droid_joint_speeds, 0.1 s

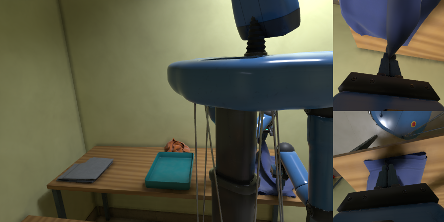R joints -40 -17 127 -1 -103 6, 291 -43 50, 11 8 -99, -56 83 0, 6. L joints -13 22 101 -20 -103 39, 606 170 166, 36 25 -90, -56 83 1, 7. Torso joints 668. Base. Camera -761 -337 746, 66 70 -25, 71 -70 -7

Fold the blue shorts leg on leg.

[0.00, -0.02, -0.08, 0.00, 0.10, 0.00, 0.94, 0.00, -0.04, -0.05, 0.01, 0.08, 0.03, 0.92, 0.030, 0.000, 0.000, 0.00]
